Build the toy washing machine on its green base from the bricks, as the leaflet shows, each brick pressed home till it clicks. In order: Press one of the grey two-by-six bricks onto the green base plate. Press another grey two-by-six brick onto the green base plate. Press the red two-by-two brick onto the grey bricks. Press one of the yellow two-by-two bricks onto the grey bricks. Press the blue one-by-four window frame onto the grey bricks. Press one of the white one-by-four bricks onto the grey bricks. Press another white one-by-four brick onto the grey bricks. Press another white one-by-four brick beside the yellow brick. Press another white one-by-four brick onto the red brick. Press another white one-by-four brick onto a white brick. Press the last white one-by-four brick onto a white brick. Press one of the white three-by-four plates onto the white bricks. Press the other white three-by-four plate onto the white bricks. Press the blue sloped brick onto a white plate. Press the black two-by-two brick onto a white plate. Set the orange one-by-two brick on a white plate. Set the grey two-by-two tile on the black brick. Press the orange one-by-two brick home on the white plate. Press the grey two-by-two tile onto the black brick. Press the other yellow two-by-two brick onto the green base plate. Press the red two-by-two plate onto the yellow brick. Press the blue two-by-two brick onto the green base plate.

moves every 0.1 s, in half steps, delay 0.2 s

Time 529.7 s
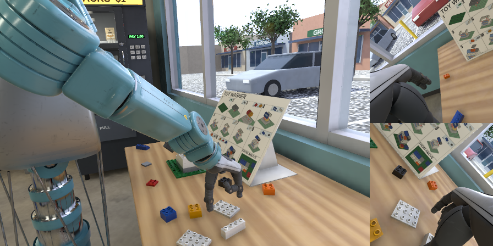C513 R520580371500600500586500552053t515500624i515593625m506544574e460488316 L442534506500600500426500433096t515512623i521394624m504394625e381542481

R501506494
R500500500500500500500
hold
hold
hold
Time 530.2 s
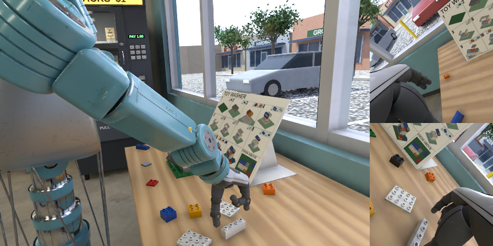C513 R521582366500600500585500553053t515500624i515593625m506544574e460488316 L442534506500600500426500433096t515512623i521394624m504394625e381542481

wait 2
R498502502
hold
R500500500
hold
R500500500
R500504498
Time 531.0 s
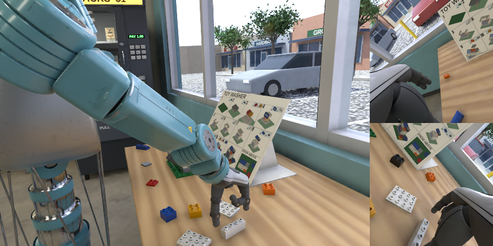C513 R521582367500600500585500553053t515500624i515593625m506544574e460488316 L442534506500600500426500433096t515512623i521394624m504394625e381542481

R502510496
R503516494500498500500
R504522496
R500524500
R500524500
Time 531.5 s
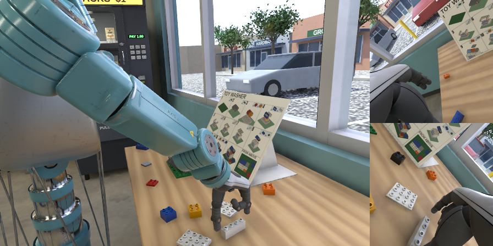C513 R522586366500600500584500554053t515500624i515593625m506544574e461490317 L442534506500600500426500433096t515512623i521394624m504394625e381542481

R500518500
hold
hold
hold
hold
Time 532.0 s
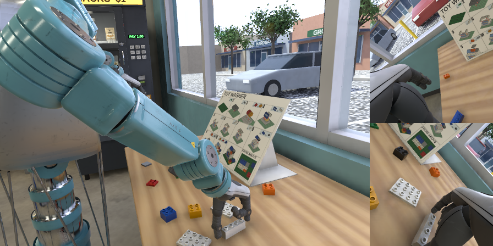C513 R522589366500600500584500554053t515500624i515593625m506544574e461493318 L442534506500600500426500433096t515512623i521394624m504394625e381542481

hold
R500500498
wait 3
Rt500507500i500494500
Rt500512500i500488500
Rt500513500i500488500
Rt500503500i500497500
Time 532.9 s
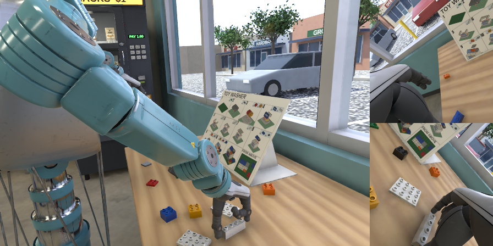C513 R522589365500600500584500554045t515506624i515588625m506544574e461493318 L442534506500600500426500433096t515512623i521394624m504394625e381542481

Rt500513500i501488500m500500498
Rt501524497i502476497m500500497
Rt502532494i503468494m500500497
Rm500500497
R500484502t502533493i503467493m500500497
R499458506500502500500t502532493m500500497
